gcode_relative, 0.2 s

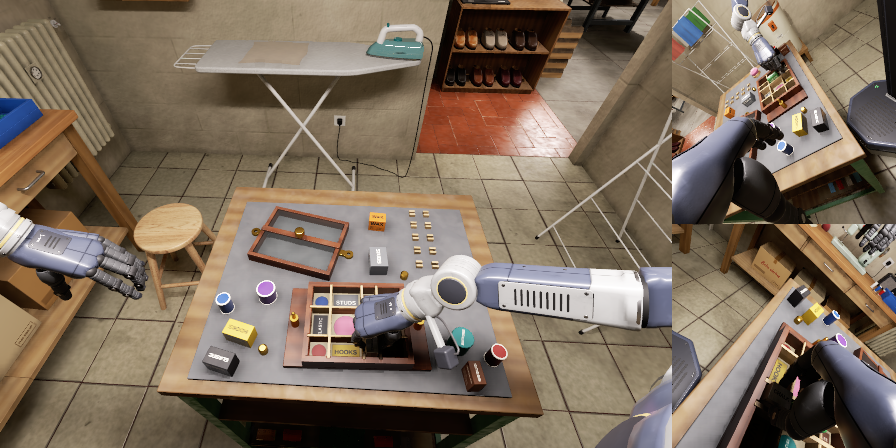R 359 -100 66, 0 0 -100, 12 99 0, 12, tips 15 28 124, 15 66 125, 7 45 63, -10 42 56, -22 41 51. L 430 364 211, 0 0 -100, 3 100 0, 96, tips 15 12 123, 21 -106 124, 4 -106 125, -13 -107 122, -28 -104 102. Base. Camera 112 -6 697, 67 -6 -74, -9 -100 0

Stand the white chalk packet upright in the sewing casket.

T1 G91 G1 X0.1 Y0.5 Z2.7 A0.0 B0.0 C0.0 S14.2
T1 M100 (index) 0.0 1.2 0.1
